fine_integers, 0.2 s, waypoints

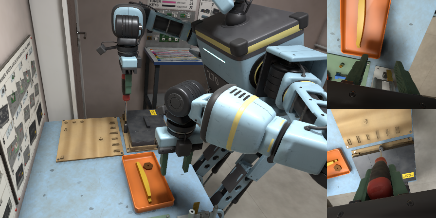R 464 -16 1042, -2 2 -100, -3 -100 -2, 29. L 394 317 959, 0 0 -100, -100 2 0, 51. Base. Camera 599 758 1399, -30 -82 -48, -95 29 9
46404,-1650,104212,-31246,410,240,2894,39355,31735,95879,21946,-22429,34,5054,0,0,0

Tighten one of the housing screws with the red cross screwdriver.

46402,-1433,103912,-30005,8605,163,6,39381,31747,95849,21942,-22425,28,5054,-1,-7,0
